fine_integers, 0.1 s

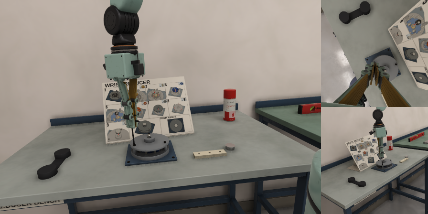R 482 -459 149, 0 0 -100, -54 -84 0, 4. Base. Camera 428 221 367, -8 -97 -25, -99 9 -6
48246,-45923,14885,30104,-8858,76,359,0,0,0

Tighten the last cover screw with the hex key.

48258,-45924,15059,31069,-4309,-49,0,-18,-4,1
